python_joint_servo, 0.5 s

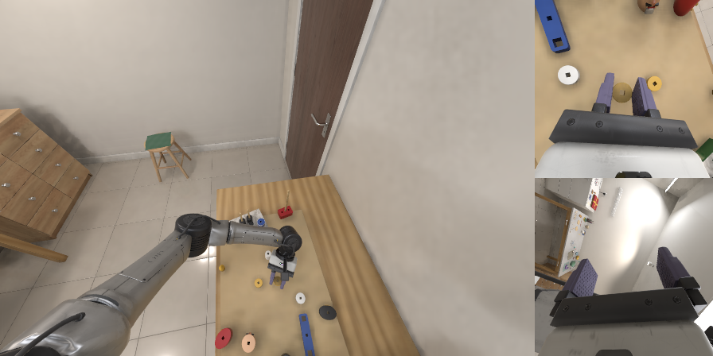R joints 139 6 9 103 143 -54 102, -157 -241 988, -85 49 -20, -41 -35 84, 94. L joints 49 18 -87 78 -85 91 -117, 353 49 73, -70 -7 -71, -9 100 0, 31. Torso joints 489. Base. Head 25 51. Camera 229 32 833, 57 27 -78, 43 -90 0
right.servo_j([2.423, 0.113, 0.153, 1.793, 2.503, -0.936, 1.784])
right.gripper.move(0.094)
left.servo_j([0.860, 0.323, -1.522, 1.355, -1.487, 1.597, -2.039])
left.gripper.move(0.031)
torso.move(0.489)
base.move(0.000, 0.000, 0.000)
head.move(0.441, 0.891)

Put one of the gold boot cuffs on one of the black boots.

left.servo_j([0.887, 0.415, -1.467, 1.378, -1.432, 1.603, -2.017])
left.gripper.move(0.026)
